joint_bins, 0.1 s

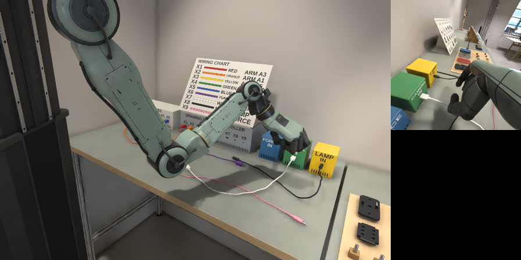R joints -39 22 103 -31 -90 73, 632 319 132, 27 33 -91, 81 -59 3, 12, tips 22 35 129, 23 78 130, 8 53 89, -14 48 79. Torso joints 662. Base. Camera 351 -508 493, -7 93 -36, 99 9 4

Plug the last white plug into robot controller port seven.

129 128 129 128 127 127 26 128 128 128 128 128 128 128 128 128 128 128 128 128 128 128 128
